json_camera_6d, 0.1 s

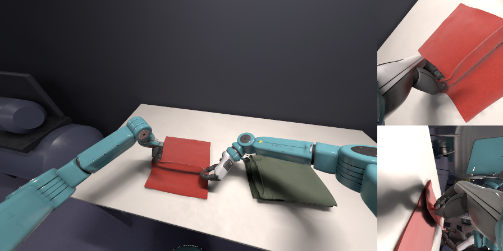R 74 212 558, -67 37 64, -41 54 -74, 0, tips 11 40 124, 21 52 125, 4 56 126. L -152 168 601, -7 95 31, -20 29 -94, 0, tips 16 -40 124, 21 -54 125, 4 -55 125. Base. Head 0 42. Camera 1386, 0 -74 -67
{"right": {"position": [0.074, 0.212, 0.558], "rotation": [0.618, 0.759, 0.206, -0.410, 0.535, -0.739], "gripper": 0.000, "thumb": [0.011, 0.040, 0.124], "index": [0.021, 0.052, 0.125], "middle": [0.004, 0.056, 0.126]}, "left": {"position": [-0.152, 0.168, 0.601], "rotation": [0.977, 0.124, -0.173, -0.202, 0.290, -0.935], "gripper": 0.000, "thumb": [0.016, -0.040, 0.124], "index": [0.021, -0.054, 0.125], "middle": [0.004, -0.055, 0.125]}, "base": [0.000, 0.000, 0.000], "head": [0.001, 0.734]}

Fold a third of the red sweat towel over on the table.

{"right": {"position": [0.075, 0.217, 0.575], "rotation": [0.624, 0.760, 0.183, -0.411, 0.518, -0.750], "gripper": 0.000, "thumb": [0.017, 0.059, 0.116], "index": [0.020, 0.042, 0.120], "middle": [0.005, 0.048, 0.122]}, "left": {"position": [-0.150, 0.174, 0.622], "rotation": [0.977, 0.131, -0.166, -0.198, 0.297, -0.934], "gripper": 0.000, "thumb": [0.017, -0.057, 0.116], "index": [0.020, -0.043, 0.120], "middle": [0.004, -0.050, 0.122]}, "base": [0.000, 0.000, 0.000], "head": [0.001, 0.734]}
